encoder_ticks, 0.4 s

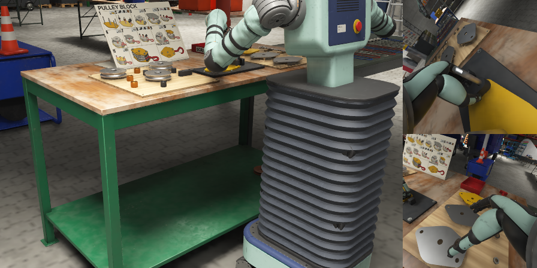R joints 0 68 30 120 118 -87 55, 407 -362 1027, -2 52 -85, 100 4 0, 81, tips 13 -10 103, 18 89 104, 3 90 105. L joints 53 13 -26 89 95 -109 -3, 482 -26 893, 0 -2 -100, 0 100 -2, 19, tips 13 -24 104, 18 -56 105, 4 -56 106. Torso joints 231. Base. Camera -826 1323 1248, 70 -62 -35, -66 -75 1
2049,2816,2388,3410,3389,1057,2674,81,13,-10,103,18,89,104,3,90,105,2648,2194,1756,3058,3134,811,2018,19,13,-24,104,18,-56,105,4,-56,106,231,0,0,2048

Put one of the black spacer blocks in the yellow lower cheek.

2049,2816,2388,3411,3389,1057,2674,81,13,-10,103,18,89,104,3,89,105,2642,2192,1755,3058,3127,815,2012,4,14,-36,101,17,-47,103,4,-52,104,231,0,0,2048
